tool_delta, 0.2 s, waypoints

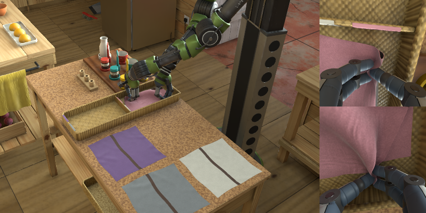R 63 1157 1554, 10 99 -6, 82 -5 56, 0, tips 0 -6 142, 12 7 145, -12 7 144. L -109 1153 1548, -8 99 6, -57 -10 82, 0, tips 0 4 141, 12 -7 144, -12 -7 144. Base. Camera 1183, 2 61 79, 100 -3 0

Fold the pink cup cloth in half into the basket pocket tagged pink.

R505502484502501500500t500502500i500498499m500498499 L500500500500500500501t500488494i500509496m500511495 B500500500
